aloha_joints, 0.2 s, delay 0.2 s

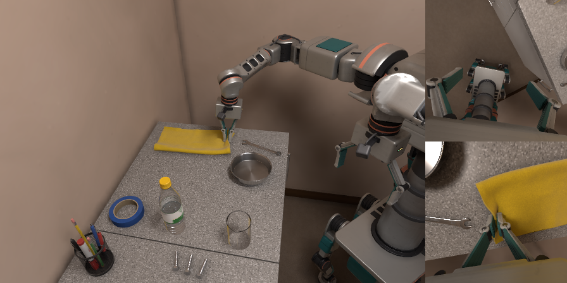R joints 83 83 -83 103 -128 105 -62, 475 -574 22, 6 -5 -100, 75 -65 8, 5. L joints 117 10 -89 99 -102 112 -127, 418 -14 211, 0 0 -100, 0 -100 0, 144. Torso joints 282. Camera 991 261 817, -36 -68 -64, -85 52 -7
[2.034, 0.174, -1.547, 1.722, -1.773, 1.955, -2.219, 1.00, 1.455, 1.447, -1.447, 1.795, -2.238, 1.829, -1.082, 0.04, 0.282]

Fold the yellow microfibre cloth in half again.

[2.033, 0.173, -1.547, 1.721, -1.773, 1.955, -2.219, 1.00, 1.596, 1.407, -1.394, 1.719, -2.323, 2.117, -1.289, 0.00, 0.282]
